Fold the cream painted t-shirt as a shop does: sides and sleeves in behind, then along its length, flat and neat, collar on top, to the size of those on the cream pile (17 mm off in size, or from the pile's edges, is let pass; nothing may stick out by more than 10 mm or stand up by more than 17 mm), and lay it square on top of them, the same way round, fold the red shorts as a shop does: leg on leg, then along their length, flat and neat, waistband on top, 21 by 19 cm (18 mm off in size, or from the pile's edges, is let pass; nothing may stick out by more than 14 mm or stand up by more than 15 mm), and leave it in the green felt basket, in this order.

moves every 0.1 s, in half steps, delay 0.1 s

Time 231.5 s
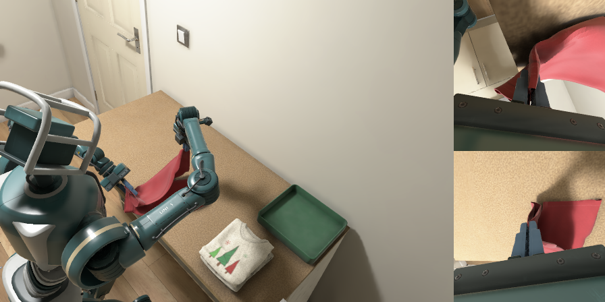C542 R482727500495596528568524431003e503679412 L435761466575554461566447553007e325710508

R523514473500504504500
R523516473500504504500
R521520472499504506500
R522524471499504506500
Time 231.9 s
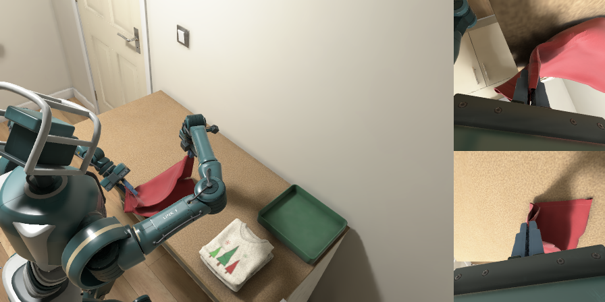C542 R487730494492596528565526429003e508681405 L435761466575554462566447553007e325710508

R524528471502504505500
R524530471502502505500
R524530471499502506500
R521532472499504506500
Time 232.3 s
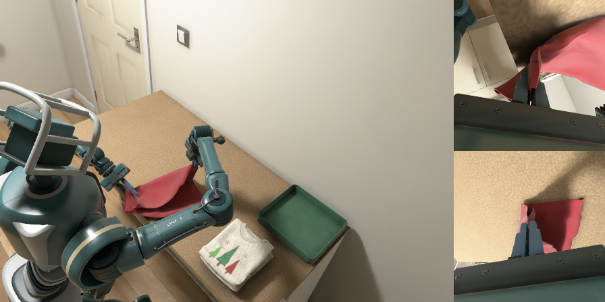C542 R492735488489595529562530427003e513685398 L435761466575554462566447553007e325710508

R520534474502504505500
R520534474500504504500
R520534474500504504500
R520534476500504504500
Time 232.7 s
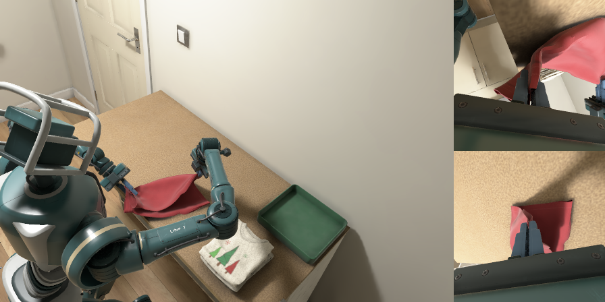C542 R497743482486594530559532426003e517690391 L435761466575554462566447553007e325710508

R520534476500502504500
R517534477498502504500
R516536479498504504500
R515534482500504504500
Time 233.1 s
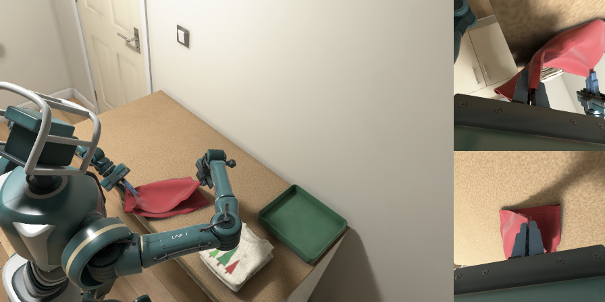C542 R501750477483594530556534424003e519694386 L435761466575554462566447553007e325710508

R513534482500502504500
R510534483498502504500
R511532485
R510530487499502502500
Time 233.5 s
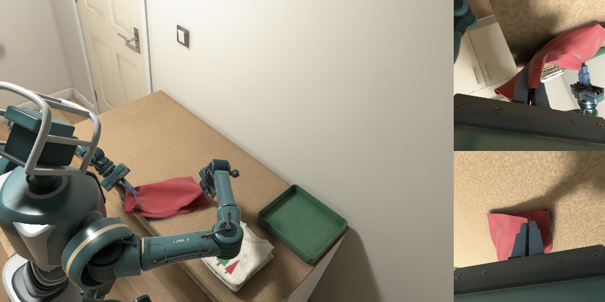C542 R503758473481594530553535423003e520698382 L435761466575554462566447553007e325711508

R508530488
R508530488497502501500
R507526490
R506522492
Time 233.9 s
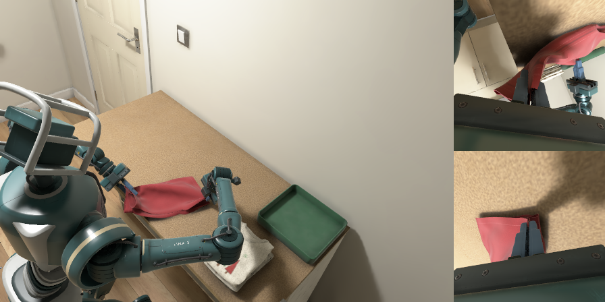C542 R505765470480594529552535422003e520701380 L435761466575554462566447553007e325711508

R504514495
hold
hold
hold
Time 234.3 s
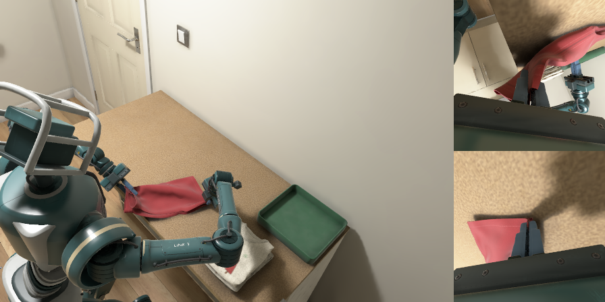C542 R506768469480594529552535422003e521703379 L435761466575554462566447553007e325711508

R500500500500500500513
hold
hold
hold
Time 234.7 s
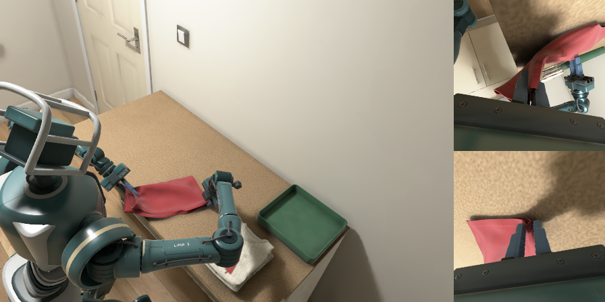C542 R506768469480594529552535422016e521703379 L435761466575554462566447553007e325711508

hold
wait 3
R506472492
R512448483
R512442483501498498500
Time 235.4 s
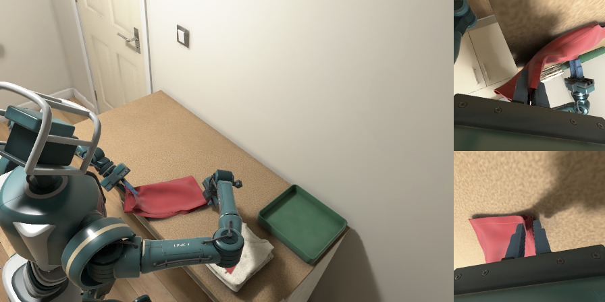C542 R507764468480594529552535422016e521702378 L435761466575554461566447553007e325711508

R507452485502492496500
R502456490501484492500e503470488
R500460491501478487500
R497462492502474486500
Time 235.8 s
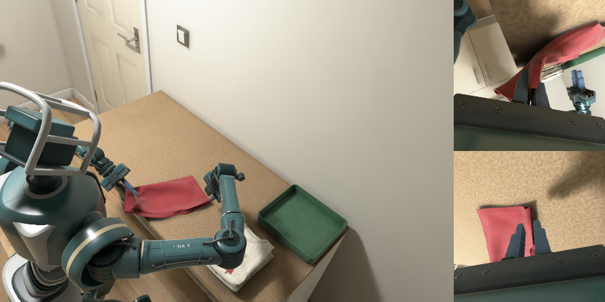C542 R508752465483594528562532429016e522694374 L435761466575554461566447553007e325711508

R493466490502472486500
R490464489503470484500
R486466487503470484500
R481468485505468485500
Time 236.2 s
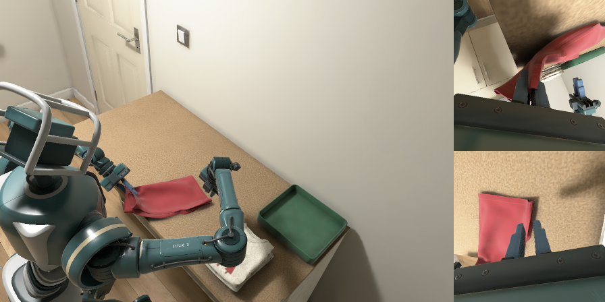C542 R507745463488595527578526443016e522691373 L435761466575554461566447553007e325711508

R477470483503468484500
R473472483503470484500
R469476481503470484500
R468480479503470484500
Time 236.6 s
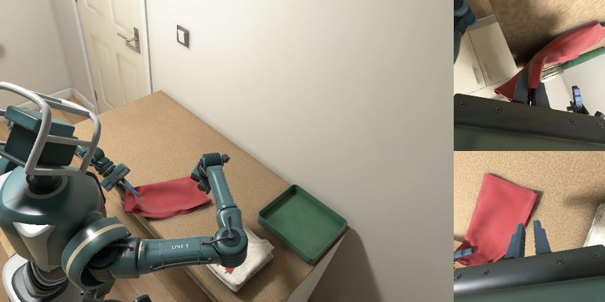C542 R501739459493596528591517463016e522688371 L435761466575554461566447553007e325711508

R465484480505472485500
R461488480504474486500
R462490478501474487500
R463492479501476487500
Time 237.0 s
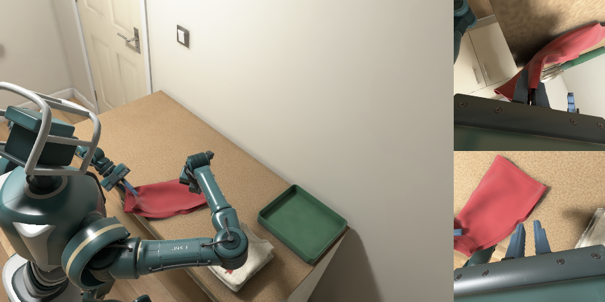C542 R493736455498595530599507484016e522685368 L435761466575554461566447553007e325711508

R463494481503478488500
R464496482502480490500
R468498483501484492500
R482500492500490496500e499492502
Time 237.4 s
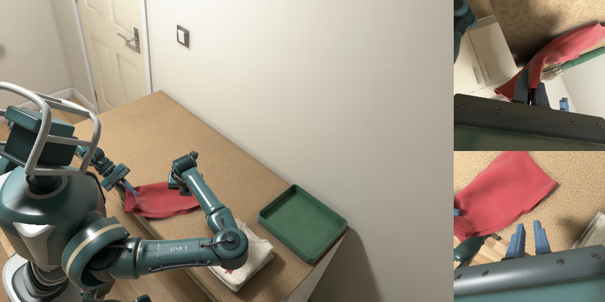C542 R486734450501595531600499501016e522684367 L435761466575554462566447553007e325711508

Re499492502
R500500500500500500500
hold
R496500498500498500540 L500498500
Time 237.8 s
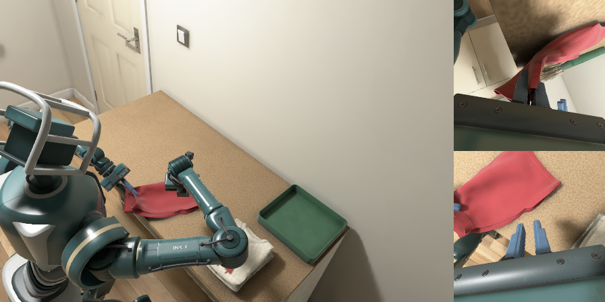C542 R484734449502595532600497504016e522683367 L435761466575554462566447553007e325710508

R482500501503492499540 L505494504498500504500
R466498502506484496540 L510488507494502508500
R455496502509478495540 L514484508491502509500
R446494502510474493540 L516480509491502511500
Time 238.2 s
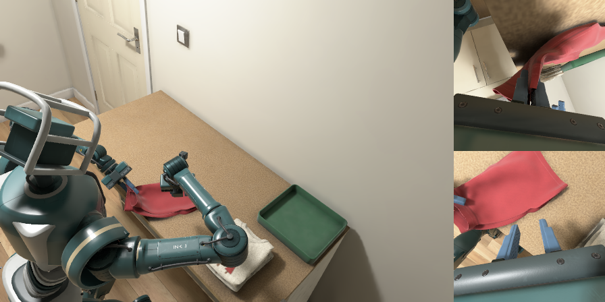C542 R479734450501594535599495512039e522683368 L436760467572556459568451554007e326710508

R439494503511470494540 L516478509492504514500
R437492504512468492533 L517478512490504513500
R436494502512468492500 L518476513490502513500
R436494502512468492500 L519476511490502513500
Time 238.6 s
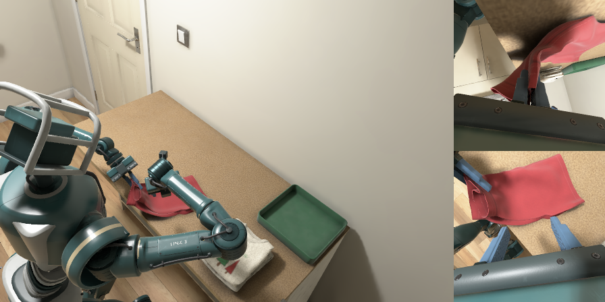C542 R466733450497591542594488533075e521682373 L440755470566559454574462556007e331710511

R440494501511470494500 L517478510490504513500
R444494503509472495500e493490530 L516480509490504513500
R451494502509476495500e492490527 L513482510492502512500
R456496500509480495500e494492524 L512484508494502508500
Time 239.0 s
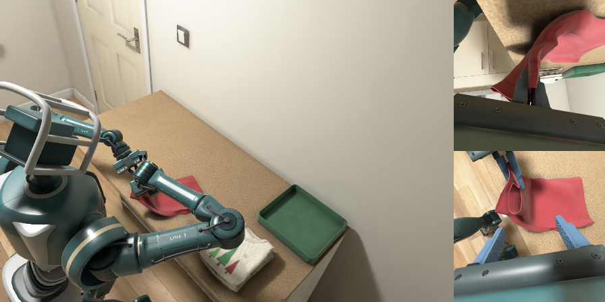C542 R453731450491587548584480551085e520681379 L443750472559562448578474557007e337711513

R476498500505488498500 L507492503496500505500
R493498501
hold
R500500500
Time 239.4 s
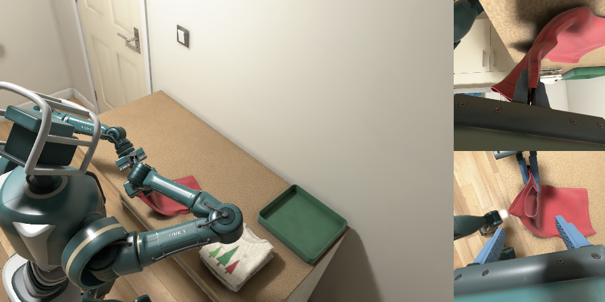C542 R449731450489586550579478557085e519680383 L445749472557562446579478557007e340711514

hold
R500502500500500500513
R497510503
R490522507
R486530511
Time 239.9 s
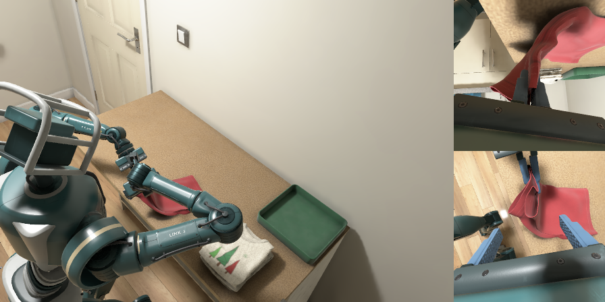C542 R448732451489586550579477557098e519680383 L445749472557562446579477557007e340711514

R487534514
R489536515
R491538516
R491538520
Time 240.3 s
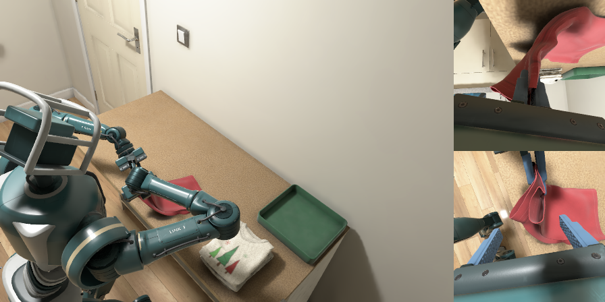C542 R445740454488586550579478557098e517685389 L445749472557562446579477557007e340711514

R493538521
R494536519
R496534518
R499528517
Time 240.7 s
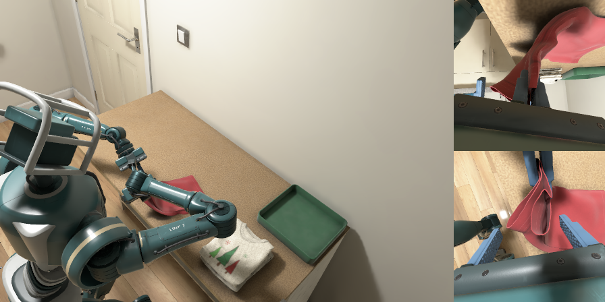C542 R444748458488586550579478557098e516691394 L445749473557562446579477557007e340711514

R500522515e495506511
R500514511e496502509
hold
L500500500
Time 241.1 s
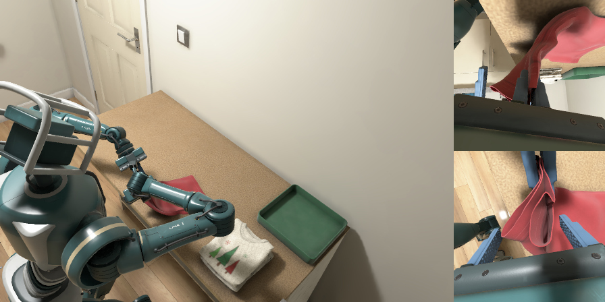C542 R443752461488586550579478557098e515693397 L445749473557562446579477557007e340710514

hold
hold
hold
R509498500500500500460
R520500500500500500460
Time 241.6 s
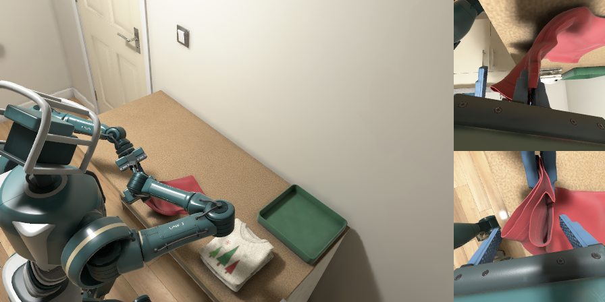C542 R444752461488586550579478557098e515694397 L445749473557562446579477557007e340710514

R523500502500500500460
R522500501500500500460
R522500501500500500466
R522500501
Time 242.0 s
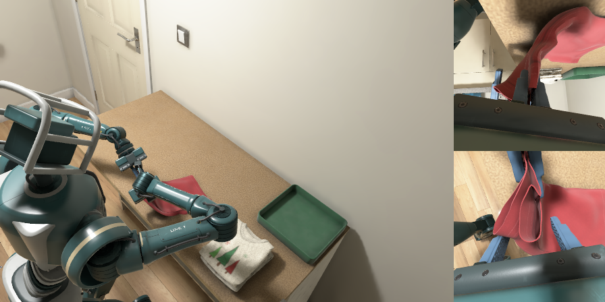C542 R448752461488586550579478557066e517693393 L445749473557562446579477557007e340710514

R515500500
hold
hold
hold
R503498503500500500490
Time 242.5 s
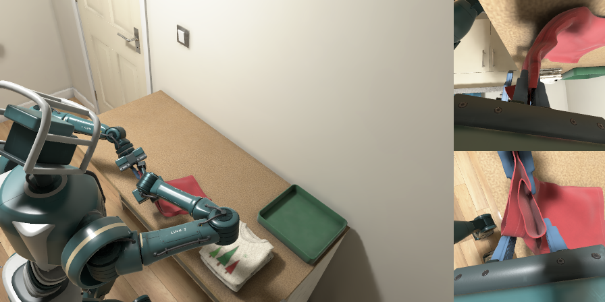C542 R451752461488586550579478557046e518693390 L445749473557562446579477557007e340710514

R508498506500500500490
R510498507500500500490
R506498505500500500490
R503498503500500500490
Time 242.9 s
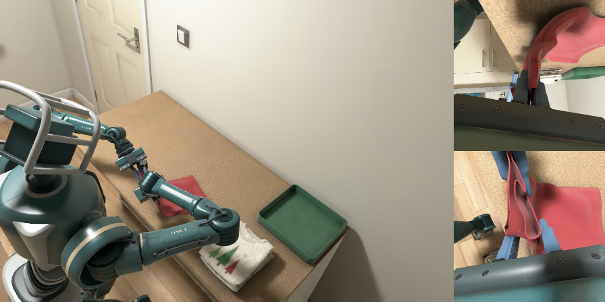C542 R453752462488586550579478557030e518693389 L445749473557562446579477557007e340710514

R502498501500500500490
R502500501500500500490
R500500500500500500492
R500500500500500500493
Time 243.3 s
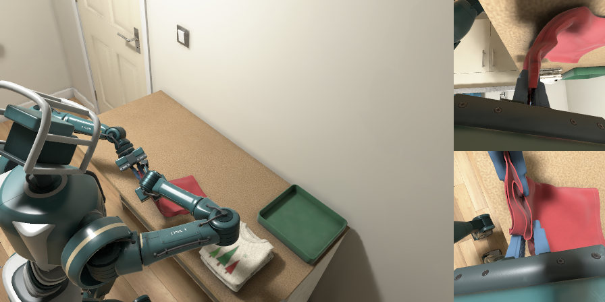C542 R453752462488586550579478557010e518692389 L445749473557562446579477557007e340710514

hold
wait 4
R505490502495500506500 L506492505495502506500
R511480505489502515500 L512484508491504516500
R515474505486504520500 L517478510486504520500
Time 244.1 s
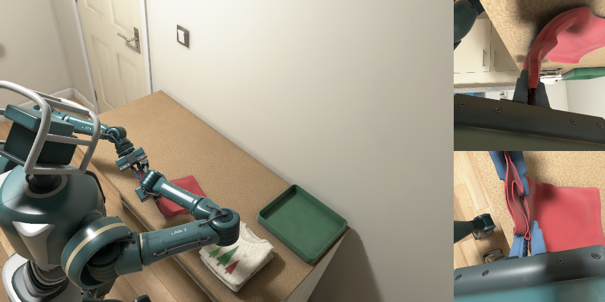C542 R453751463487586549580480557007e518692389 L445748473555563445580480557007e341710515

R517470506486504522500 L519476511486504522500
R515468507486502520500 L517476510486504520500
R514472504490502517500 L514480508488502517500
R508484501493502510500 L506490505493502510500
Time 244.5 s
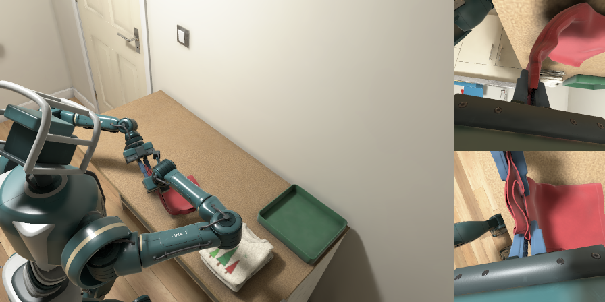C542 R457745464475588540583498556007e519690385 L449743475544564437583498556007e350710517

hold
hold
L499500502
hold
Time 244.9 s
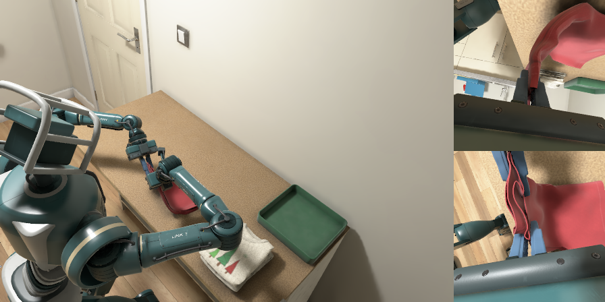C542 R458743464471588537583504555007e520690384 L450742476541564435583503555007e353710518

hold
B502500500
B510498500
B524495500
B538492500
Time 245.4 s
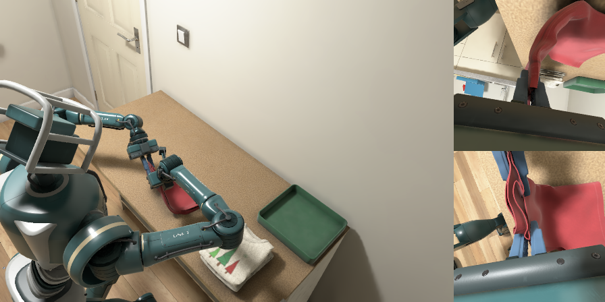C542 R460742466471588537583503555007e521690385 L452741477541564435583503555007e354710518

B547491500
B548490500
B541491499
B529494499
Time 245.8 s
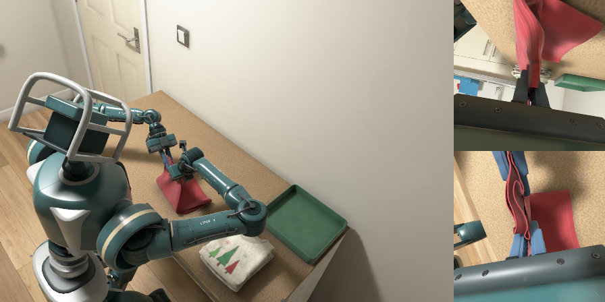C542 R477743477471588537583504555007e537690396 L469742489541564435583503555007e370710529

B513498500
hold
hold
hold
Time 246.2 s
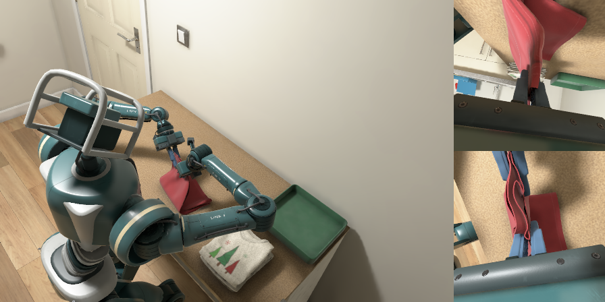C542 R481743480471588537583504555007e543690400 L474742492541564435583503555007e377710534

hold
hold
hold
R505502502498500505500 L505502502498500505500
R512504508494500508500 L512504508494500508500
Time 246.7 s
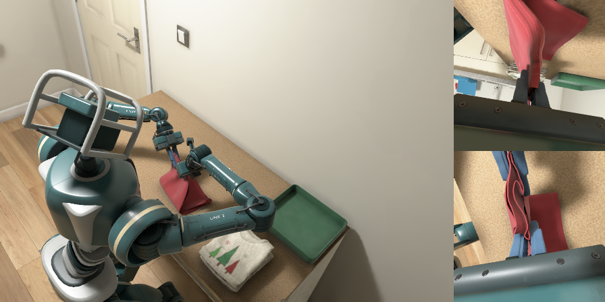C542 R481743480471588537583504555007e543690400 L473742492541564435583503555007e377710533

R517506510492500512500 L515508511492500512500
R517510510492500512500 L515510511492500514500
R519514511492500514500 L519514511492500514500
R521516512491500516500 L520516514491500516500
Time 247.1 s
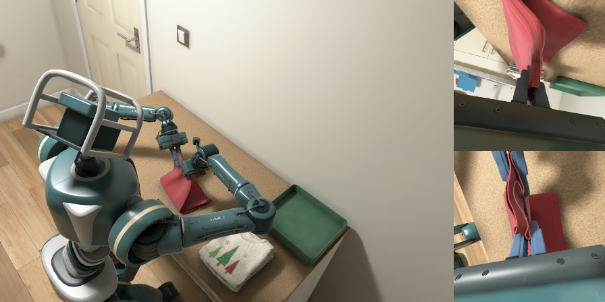C542 R484744482464588533582513555007e543693400 L476743494535564431583513555007e382711534

R523520513490500517500 L521520516490500517500
R524522515490500517500 L524524515490500517500
R526524516489500515500 L524526515490500517500
R526526514489500515500 L523528517490498517500
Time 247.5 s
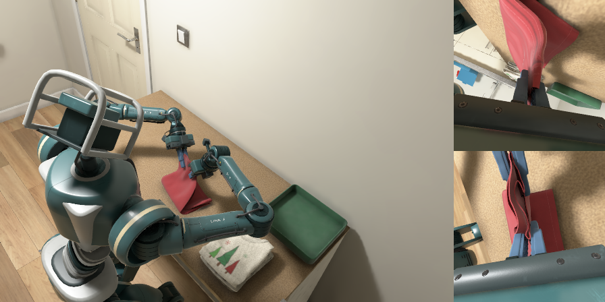C542 R489749485454585526580528553007e543698401 L481748497528562426580527553007e391713533

R524530515490500517500 L525530518491498516500
R524532515491500516500 L524534515491500516500
R525534513492500514500 L522536514491500516500
R523534513492500514500 L522536514492500514500
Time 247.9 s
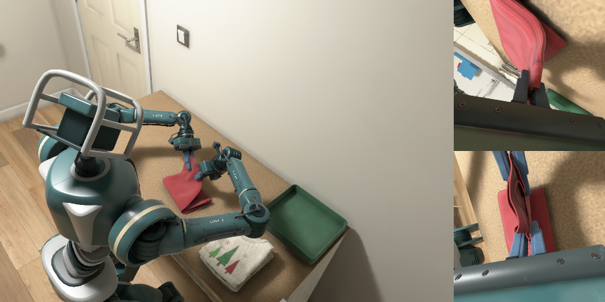C542 R494755489444580519576541551007e541705405 L486754500520559422576541551007e402715531

R518532513492502512500 L520534514492500512500
R517530510494502508500 L517530512493500510500
R510518507496500505500 L508518506
R504504502
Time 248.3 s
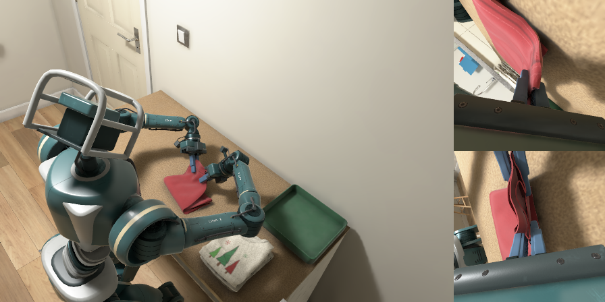C542 R498763491437576514572551548007e538710409 L491761503515555418572551547007e412718528

hold
hold
hold
hold
R504500502498500504500 L503500503498500505500
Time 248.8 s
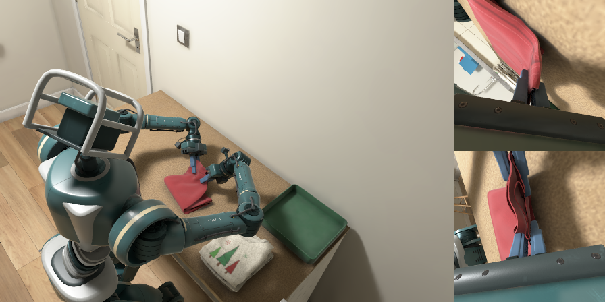C542 R499763491436576513571552547007e538711410 L491762503515555418571551547007e412719527

R510500502496500509500 L508502506495500511500
R514502504492500512500 L511504509492500512500
R514502504490500513500 L511504509492500512500
R514502504492500512500 L509502509492500512500
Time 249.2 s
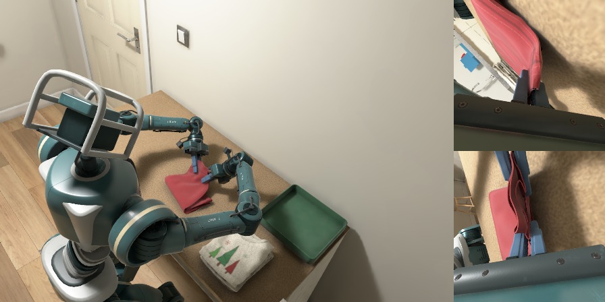C542 R500763492432573511568557546007e536712412 L493763505512553416568557545007e417719525

R513502501493500510500 L507502508493500510500
R509500500 L505502504497500507500
R504500500 L501500503
hold
